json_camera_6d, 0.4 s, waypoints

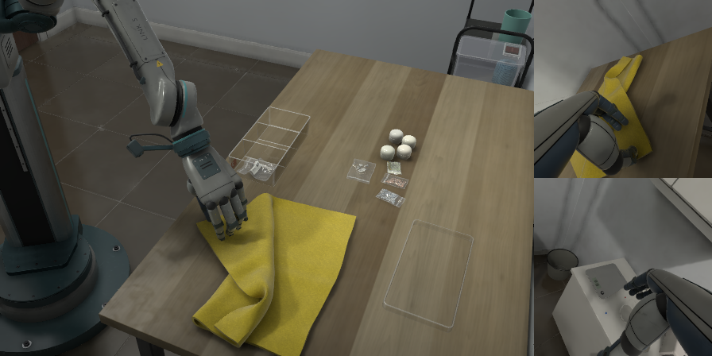R -617 -168 675, -1 77 63, 4 63 -77, 93, tips 15 -10 122, 21 103 119, 4 105 123, -13 105 119, -28 101 98. L -88 80 905, 11 74 66, -55 -51 67, 35, tips 15 -23 122, 21 -73 123, 4 -73 123, -13 -73 120, -27 -75 108. Camera 658, 1 -77 -63
{"right": {"position": [-0.617, -0.168, 0.675], "rotation": [0.999, -0.019, 0.036, 0.040, 0.635, -0.772], "gripper": 0.093, "thumb": [0.015, -0.010, 0.122], "index": [0.021, 0.103, 0.119], "middle": [0.004, 0.105, 0.123], "ring": [-0.013, 0.105, 0.119], "little": [-0.028, 0.101, 0.098]}, "left": {"position": [-0.088, 0.080, 0.905], "rotation": [-0.829, 0.435, -0.352, -0.548, -0.507, 0.665], "gripper": 0.035, "thumb": [0.015, -0.023, 0.122], "index": [0.021, -0.073, 0.123], "middle": [0.004, -0.073, 0.123], "ring": [-0.013, -0.073, 0.120], "little": [-0.027, -0.075, 0.108]}}

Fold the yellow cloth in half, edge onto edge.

{"right": {"position": [-0.617, -0.168, 0.675], "rotation": [0.999, -0.019, 0.037, 0.040, 0.635, -0.772], "gripper": 0.093, "thumb": [0.015, -0.010, 0.122], "index": [0.021, 0.103, 0.119], "middle": [0.004, 0.105, 0.123], "ring": [-0.013, 0.105, 0.119], "little": [-0.028, 0.101, 0.098]}, "left": {"position": [-0.088, 0.083, 0.907], "rotation": [-0.829, 0.435, -0.352, -0.548, -0.507, 0.665], "gripper": 0.035, "thumb": [0.015, -0.023, 0.122], "index": [0.021, -0.072, 0.123], "middle": [0.004, -0.073, 0.123], "ring": [-0.013, -0.073, 0.120], "little": [-0.027, -0.075, 0.108]}}
